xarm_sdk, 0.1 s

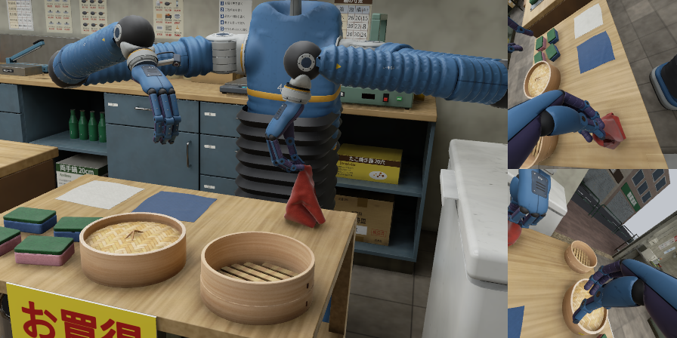R 768 -101 968, 6 7 -100, 65 76 9, 40, tips 14 14 144, 23 69 142, 6 69 142, -10 69 137. L 609 166 897, -23 39 -89, -45 77 46, 0, tips 15 -37 143, 23 -49 142, 6 -49 142, -11 -44 138. Camera 1719 409 1229, -91 -29 -30, -31 95 3
right.set_servo_cartesian([767.5, -100.9, 968.1, 175.0, 0.1, 139.4])
right.set_gripper_position(294)
right.move_thumb(14.5, 13.6, 144.4)
right.move_index(22.8, 68.7, 142.4)
right.move_middle(6.0, 68.8, 142.3)
right.move_ring(-10.4, 69.2, 137.4)
left.set_servo_cartesian([609.4, 165.8, 896.7, 152.8, -0.1, -149.9])
left.set_gripper_position(0)
left.move_thumb(14.9, -37.2, 143.5)
left.move_index(23.4, -49.3, 141.6)
left.move_middle(5.7, -49.4, 142.0)
left.move_ring(-10.5, -43.8, 137.8)

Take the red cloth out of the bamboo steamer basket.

right.set_servo_cartesian([767.6, -101.0, 967.8, 174.9, 0.1, 139.4])
right.move_thumb(14.6, 13.5, 144.4)
right.move_index(22.8, 68.8, 142.4)
right.move_middle(6.0, 68.9, 142.2)
right.move_ring(-10.4, 69.0, 137.3)
left.set_servo_cartesian([638.2, 149.1, 875.9, 152.6, 0.2, -150.0])
left.move_thumb(15.9, -46.5, 142.6)
left.move_index(22.1, -43.9, 139.4)
left.move_middle(5.8, -46.5, 140.4)
left.move_ring(-10.6, -44.2, 137.8)
